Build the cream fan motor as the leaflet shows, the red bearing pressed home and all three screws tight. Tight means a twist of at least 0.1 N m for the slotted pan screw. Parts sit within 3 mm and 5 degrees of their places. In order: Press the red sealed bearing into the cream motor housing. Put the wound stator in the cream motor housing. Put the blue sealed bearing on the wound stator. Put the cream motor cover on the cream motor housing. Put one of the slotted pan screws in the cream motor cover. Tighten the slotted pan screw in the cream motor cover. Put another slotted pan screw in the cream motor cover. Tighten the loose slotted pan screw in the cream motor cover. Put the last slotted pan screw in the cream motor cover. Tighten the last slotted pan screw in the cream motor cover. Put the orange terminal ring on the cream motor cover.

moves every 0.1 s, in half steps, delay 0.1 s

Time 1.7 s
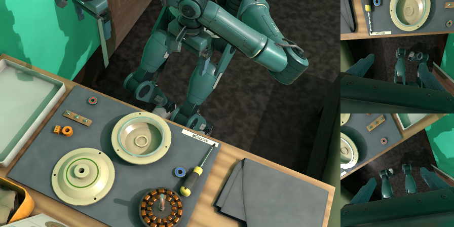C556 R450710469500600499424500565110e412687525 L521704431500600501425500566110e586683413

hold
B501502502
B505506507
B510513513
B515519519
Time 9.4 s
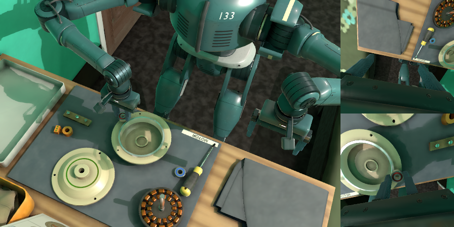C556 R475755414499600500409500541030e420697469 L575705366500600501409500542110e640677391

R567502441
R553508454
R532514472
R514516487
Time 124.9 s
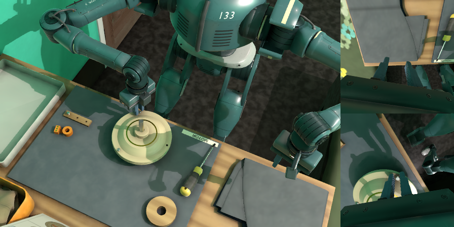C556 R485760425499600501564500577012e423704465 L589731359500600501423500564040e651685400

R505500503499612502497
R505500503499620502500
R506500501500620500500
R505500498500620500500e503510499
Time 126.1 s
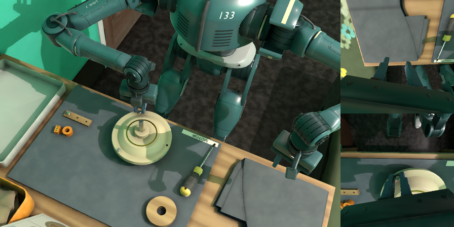C556 R486760425500600501600500503014e423707465 L589731359500600501423499564040e651685400

R497500498501396498500
R495500497501412498494
R498500499500490500500
R503500502500572500500
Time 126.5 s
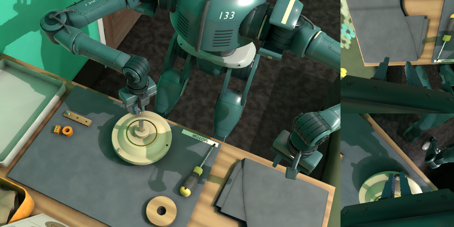C556 R486760425500600501579500562010e423705465 L589731359500600501423499564040e651685400

R505500503500612500500
R506500501499618502497e500508500
R504500500499620502500
R505500498500602500504
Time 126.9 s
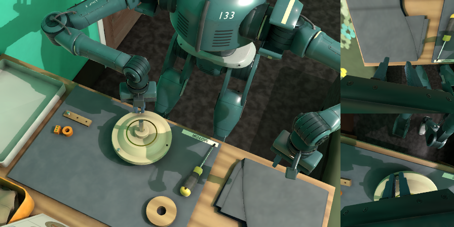C556 R487760425500600501600500497010e424707465 L589731359500600501423499564040e651685400

R500500500500520500500
R497500501500432500500
R495500502500388500500
R494500499500382500500
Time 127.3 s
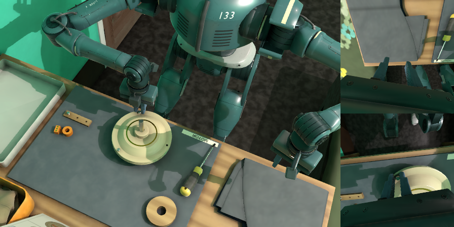C556 R487760425500600500598500481014e424708465 L588731359500600501423500564040e651685400

R494500499501382498500e496480500
R495500497501396498494
R500498500500480500500
R503500502499570502500
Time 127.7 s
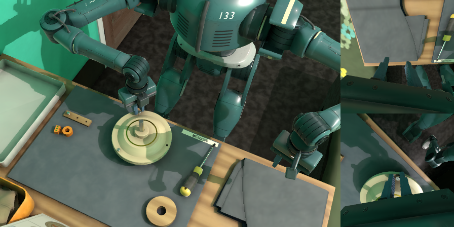C556 R486760425500600501578500562010e423705465 L589731359500600501423499564040e651685400

R505500503500610500500
R506500501500618500497
R504500500500620500500
R505500498500610500500
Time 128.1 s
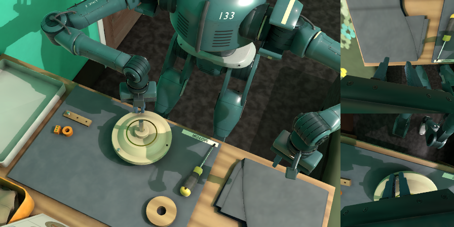C556 R487760425500600501600500498010e423707465 L589731359500600501423499564040e651685400

R503500499502568501500
R500500500502526501500
hold
hold
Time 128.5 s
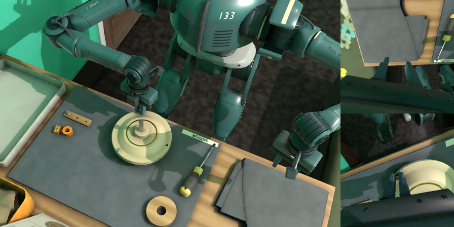C556 R487760425501600501585500447010e424710465 L589731359500600501423499564040e651685400

R497500501500450500504e496484500
R495500502500400500500
R495500502500382500500
R493500501500380500500
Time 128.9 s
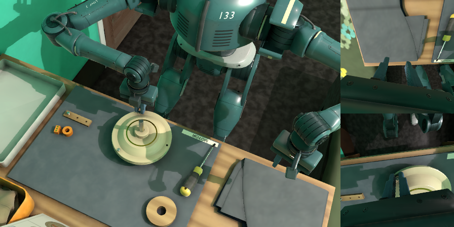C556 R487760425500600501598500480010e424707465 L589731359500600501423499564040e651685400

R494500499501382498500
R495500497501396498497
R500500500498480499494
R503500502499568502500
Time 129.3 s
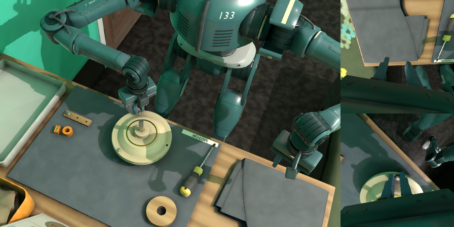C556 R486760425500600501579500561013e423705465 L589731359500600501423500564040e651685400

R505500503500610500500e503508499
R506500501500620500500
R505500498500618500497
R505500498500602500504
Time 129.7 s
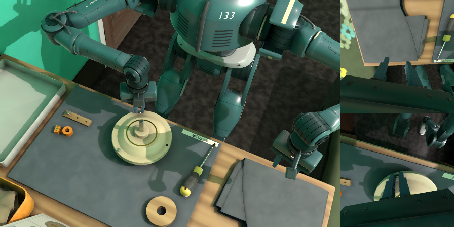C556 R487760425500600501600500498010e423707465 L589731359500600501423499564040e651685400

R500500500500522500500
R497500501500432500500
R495500502500390500500
R494500499500382500500e496480500
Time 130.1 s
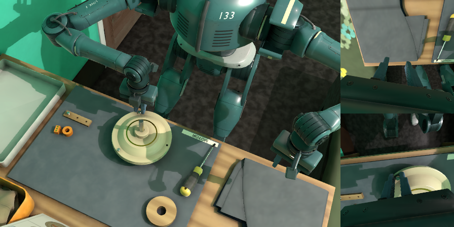C556 R487760425500600501598500481014e424708465 L589731359500600501423500564040e651685400

R494500499500382500500
R495500497500396500494
R500502500500480500500
R503500502500570500500
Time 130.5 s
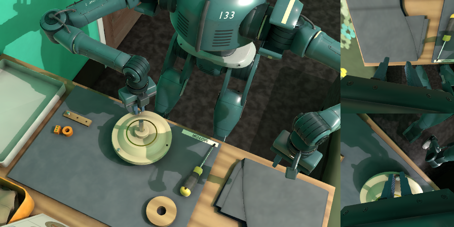C556 R486760425499600500579500561013e423705465 L589731359500600501423500564040e651685400

R505500503500612500500
R506500501500618500500
R505500498500618500497e504510497
R505500498500604500504
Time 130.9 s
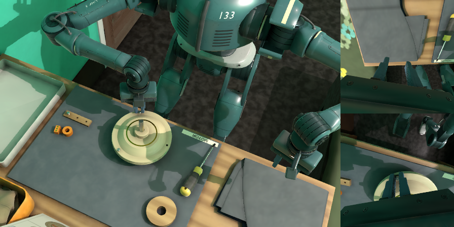C556 R486760425500600501600500498010e424708465 L589731359500600501423499564040e651685400

R500500500500520500500
R496500500500430500500
R495500502500390500500
R496500500500380500500
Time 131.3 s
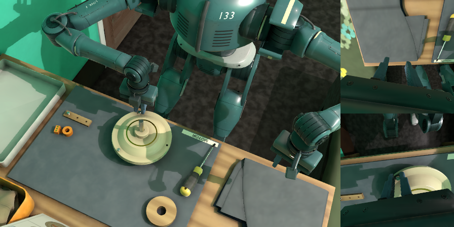C556 R487760425500600501598500480014e424708465 L589731359500600501423500564040e651685400

R494500499500380500500e496480500
R495500497500398500494
R498500499500480500500
R503500502500570500500
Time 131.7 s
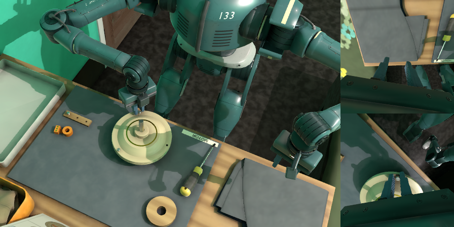C556 R486760425499600500579500561014e423704465 L589731359500600501423500564040e651685400

R505500503500610500500
R506500501500620500500
R505500498500618500497
R505500498500604500504
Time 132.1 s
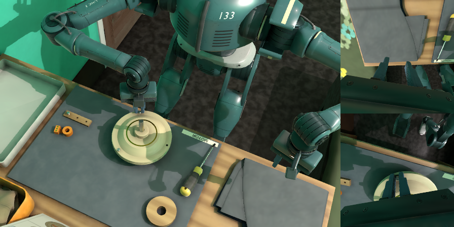C556 R486760425500600501600500498010e424707465 L589731359500600501423499564040e651685400

R500500500500522500500e501496498
R497500501500432500500
R495500502500388500500
R493500501500380500500
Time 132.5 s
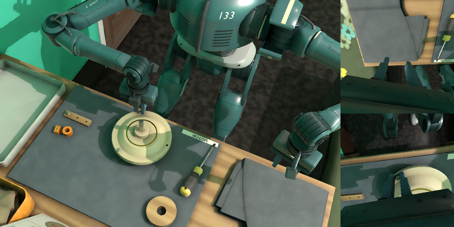C556 R487760425500600501598500480014e424708465 L588731359500600501423500564040e651685400

R494500499500380500500
R495500497501396498494
R500500500501482498500
R503500502500570500500e504502497
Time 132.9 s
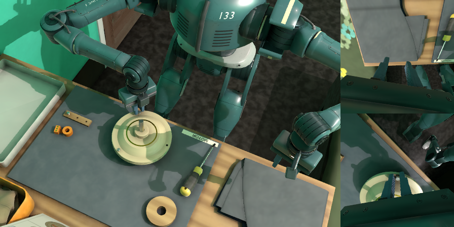C556 R486760425500600501579500561010e423705465 L589731359500600501423499564040e651685400

R506502501499610502500
R506502501499618502497
R505502498500618500500
R505502498500604500504
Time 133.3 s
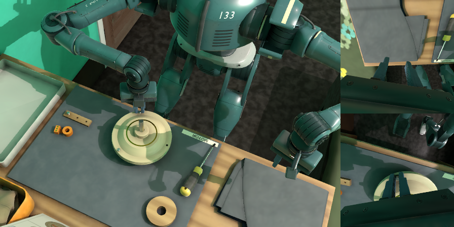C556 R487760425500600500600500498010e424707465 L589731359500600501423499564040e651685400

R500500500500520500500
R497500501500430500500
R496502500500388500500e493480501
R496500500501382498500
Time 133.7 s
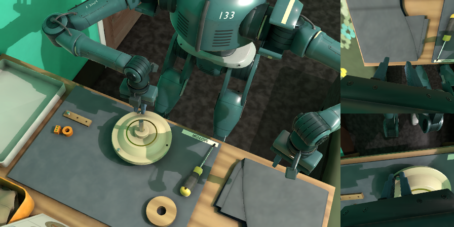C556 R487760425500600500598500481014e424708465 L589731359500600501423500564040e651685400

R494500499501380498500
R495500497500398500494
R498500499500482500500
R503498502500570500500
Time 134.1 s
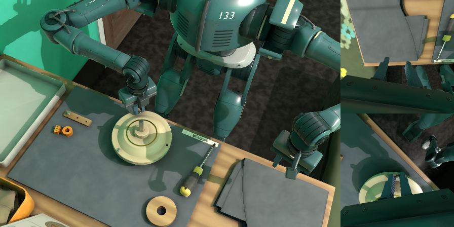C556 R486760425499600501579500561011e423705465 L589731359500600501423500564040e651685400

R506500501500612500500
R504500500499620502497
R505500498499620502500e504508497
R504500497500602500504
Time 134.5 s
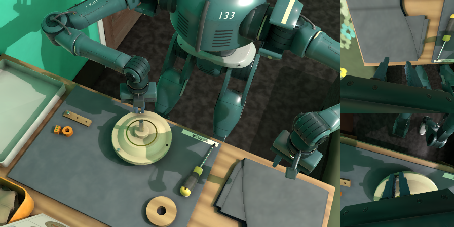C556 R487760425500600501600500497010e424708465 L589731359500600501423500564040e651685400

R501500498500520500500
R497500498500430500500
R497500498500388500500
R496500500501382498500
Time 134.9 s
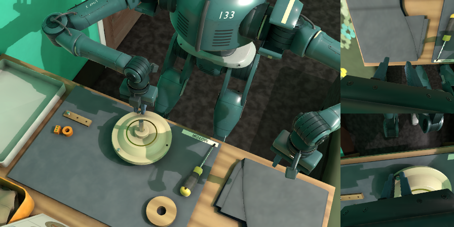C556 R487760425500600501598500481014e424708465 L588731359500600501423500564040e651685400

R495500502501382498500
R494500499498398499494e494482503
R498500499498478499500
R503500502500568500500
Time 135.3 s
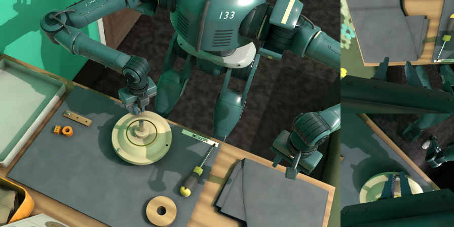C556 R486760425500600500580500561013e423705465 L589731359500600501423500564040e651685400

R506500501500612500500
R504500500500620500500
R505500498500618500497
R504500497501612503500
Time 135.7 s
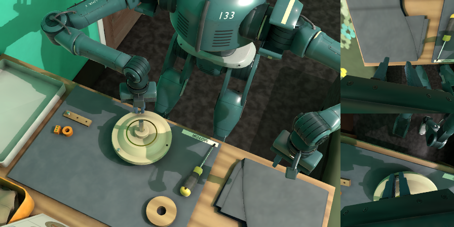C556 R486760425500600500600500498010e423707465 L589731359500600501423499564040e651685400

R503500499501570503500
R499500497500526500500
hold
hold
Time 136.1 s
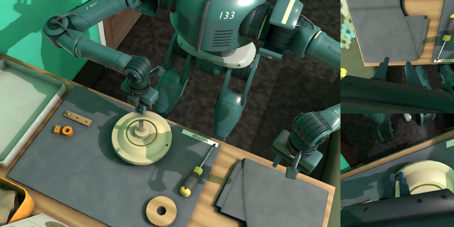C556 R487760425501600501585500447010e424710465 L589731360500600501423500564040e651685400

R495500497499450502504
R494500499497400501500e496480500
R494502499498380499500
R496500500500380500500
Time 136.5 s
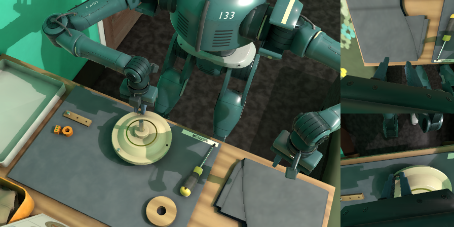C556 R487760425500600501598500480014e424708465 L588731359500600501423500564040e651685400

R494500499500382500500
R495500497501398498494
R498502499500478500500
R506502501500570500500
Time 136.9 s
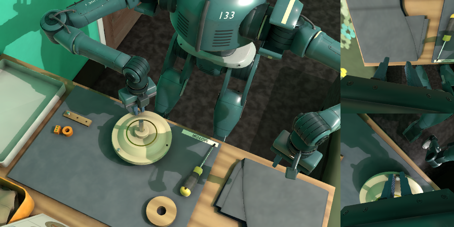C556 R485760425499600501579500561012e423705465 L589731359500600501423500564040e651685400

R506502501500612500500e503510499
R504502500500622500500
R505502498499620502497
R504502497499606502504
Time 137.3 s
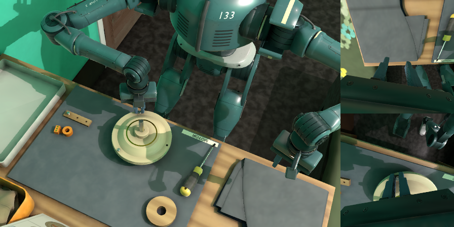C556 R486760425500600501600500499010e423707465 L589731359500600501423499564040e651685400

R501502498500520500500
R497502498500432500500
R497502498501388498500
R496500500501380498500e496480500
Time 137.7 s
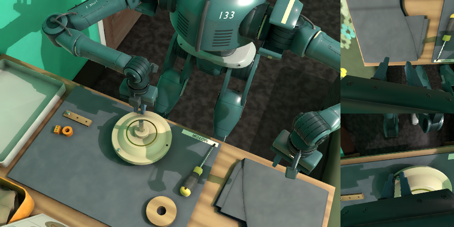C556 R487761425500600501598500480014e424708465 L588731359500600501423500564040e651685400

R494500499500380500500
R495500497498396499494
R500500500500480500500
R506500501500568500500
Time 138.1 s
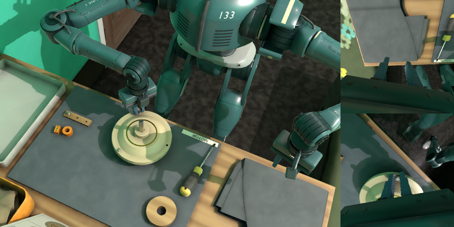C556 R485760425499600501580500560012e423705465 L589731359500600501423500564040e651685400

R507500499500610500500
R505500498498620499500
R506500497497620501497e503510499
R505500496499606502515
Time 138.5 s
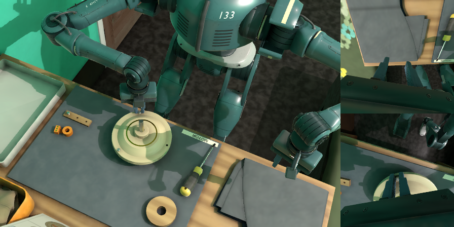C556 R486760425500600501600500499010e424708465 L589731360500600501423500564040e651685400

R499500497500522500504
R497500498498434499500
R497502498498392499500
R496500500500382500500
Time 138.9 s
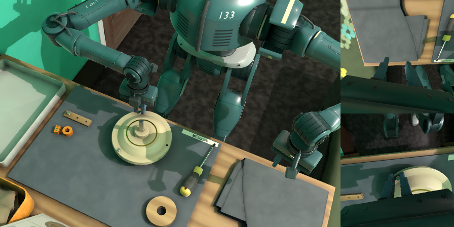C556 R487760425500600501598500481014e424708465 L588731359500600501423500564040e651685400

R494500499500380500500e497480498
R495500497501398498494
R498500499500480500500
R504500500500568500500
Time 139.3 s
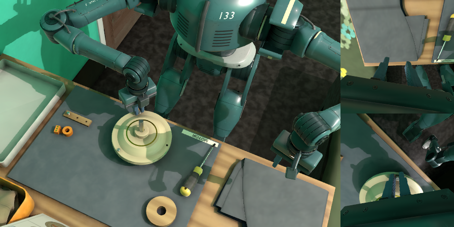C556 R486760425500600501579500561011e423705465 L589731359500600501423500564040e651685400

R506500501500612500500
R505500498499618502497
R505500498499622502500
R504502497500604500504
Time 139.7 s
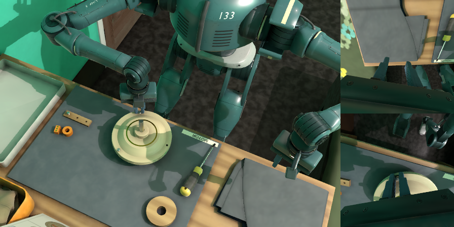C556 R486760425500600501600500498010e424707465 L589731359500600501423500564040e651685400

R501500498500520500500
R495502497498430499500e495482502
R495502497498390499500
R496500500500382500500
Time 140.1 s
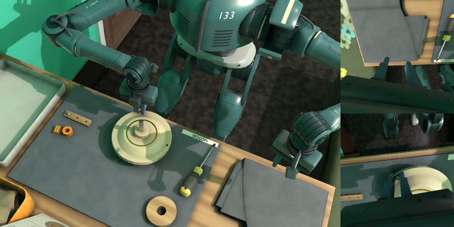C556 R487761425500600501598500481014e424708465 L588731359500600501423500564040e651685400

R496500500501378498500
R497500498500396500486
R498500499500480500500
R504502500500568500500
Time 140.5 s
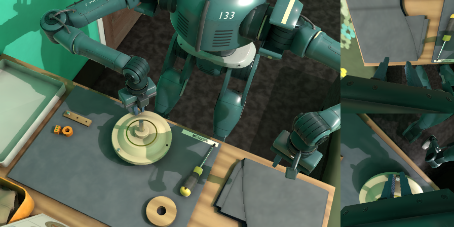C556 R485760425499600501580500561013e423705465 L588731360500600501423500564040e651685400

R507502499500610500500
R505502498499620502500
R506502497499622502500e504510497
R505502496499606502514
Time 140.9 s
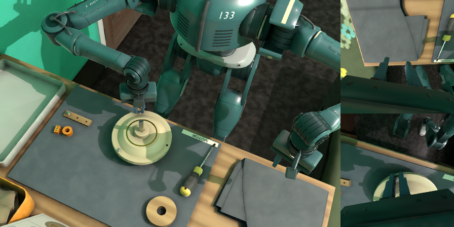C556 R486760425500600501600500499010e424708465 L589731360500600501423500564040e651685400

R499502497498522499504
R497502496498434499500
R497502496500390500500
R494502499500384500500
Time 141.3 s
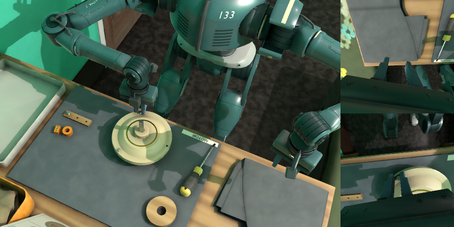C556 R487761425500600501598500482014e424708465 L589731359500600501423500564040e651685400

R493502501501382498500
R496502500500396500486e496484500
R500502500500482500500
R502502501500570500500
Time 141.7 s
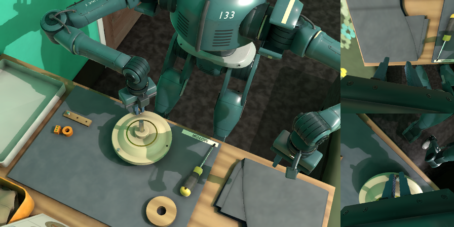C556 R486761425500600501579500561010e423705465 L589731360500600501423500564040e651685400

R504502500500612500500
R503502499499620502500
R504502497499622502500
R502502497501608503514
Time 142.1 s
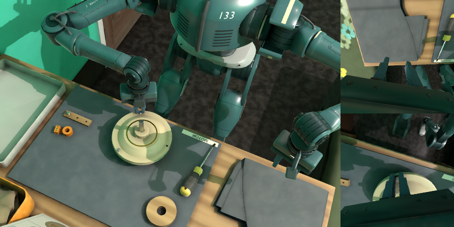C556 R487761425501600501600499499010e424707465 L589731360500600501423499564040e651685400

R497502498501532503506
R495502497498450499500e497488501
R495502497498412499500
R496502500500404500500
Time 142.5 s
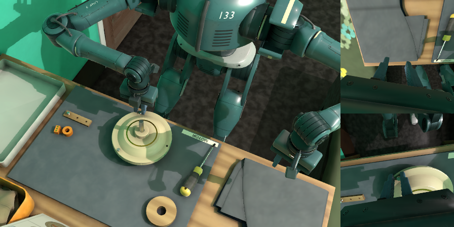C556 R487761425500600501597500476016e424708465 L589731359500600501423500564040e651685400

R497502498500404500500
R498502499500408500500
R497502501500442500500
hold
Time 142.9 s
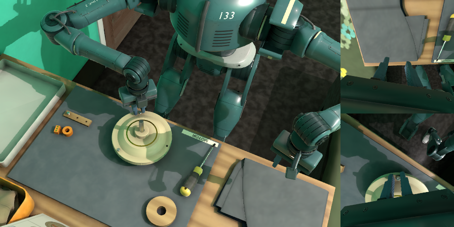C556 R486761425500600500589500545016e423706465 L589731359500600501423500564040e651685400

hold
hold
R500502500500500500484
hold
hold
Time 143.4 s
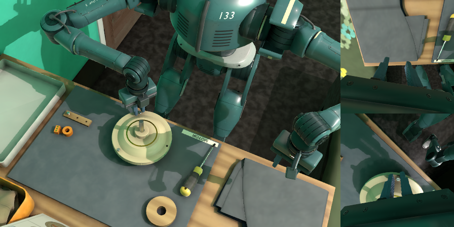C556 R486761425500600500585500553012e423706465 L589731359500600501423500564040e651685400

hold
hold
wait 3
R498502499500514500500
R500502500500526500500
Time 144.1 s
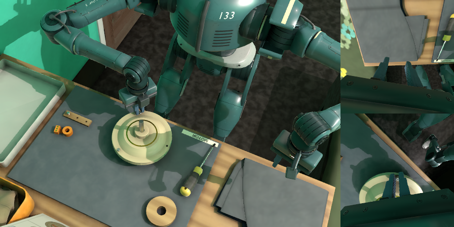C556 R486761425500600500586500551010e423706465 L589731360500600501423499564040e651685400

R500502500500532500500
R500502500502532501500
R498502499502532501500
R498502499500530500500e500496500
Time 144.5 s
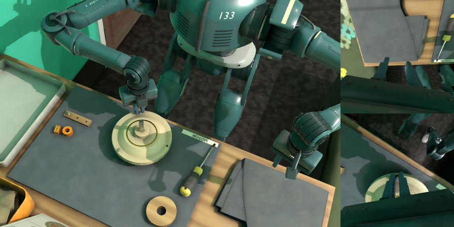C556 R486761425500600501594500533010e423706465 L589731359500600501423499564040e651685400

R498502499499524502500
R500500500500490500500
hold
hold
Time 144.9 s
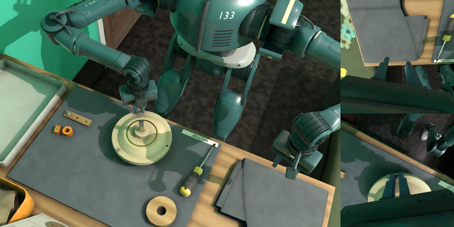C556 R486761425500600501595500530010e423706465 L588731359500600501423499564040e651685400

hold
hold
R500500500500512500500
R500500500500522500500
R500500500500524500500
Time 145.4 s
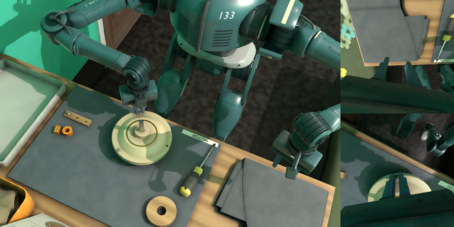C556 R487761425500600501597499525010e423706465 L589731359500600501423499564040e651685400

R500500500500524500500
R500500500500524500500
R500500500500524500500
R500500500500524500500
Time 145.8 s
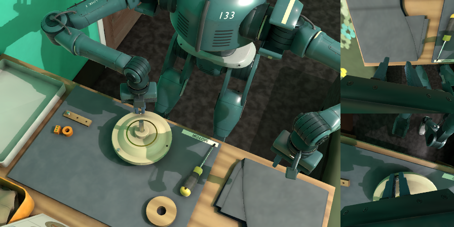C556 R487761425501600501600499507010e423707465 L589731359500600501423499564040e651685400

R500500500502522501500
R500500500502518501500
R500500500500512500500
R500500500500508500500
